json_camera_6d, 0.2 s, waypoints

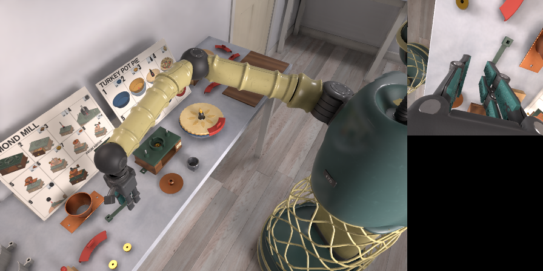R -250 213 945, 1 65 76, -86 -38 34, 28. Base. Camera 1822, 0 -66 -75
{"arm": {"position": [-0.250, 0.213, 0.945], "rotation": [-0.512, 0.656, -0.554, -0.859, -0.382, 0.341], "gripper": 0.028}, "base": [0.000, 0.000, 0.000]}

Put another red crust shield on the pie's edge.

{"arm": {"position": [-0.283, 0.240, 0.930], "rotation": [-0.512, 0.651, -0.560, -0.859, -0.387, 0.335], "gripper": 0.028}, "base": [0.000, 0.000, 0.000]}
